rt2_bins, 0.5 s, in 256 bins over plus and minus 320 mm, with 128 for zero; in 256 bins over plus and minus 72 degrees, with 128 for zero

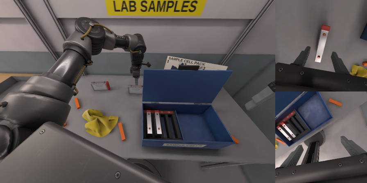R 372 -266 1207, 0 0 -100, 0 -100 0, 110. L 636 241 949, 0 0 -100, -96 -30 0, 62. Base. Head 22 47. Camera 124 29 1416, 63 25 -73, 37 -93 0

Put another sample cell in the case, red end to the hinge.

0 128 128 128 128 128 128 0 128 129 102 128 128 129 149 128 128 128 128 128
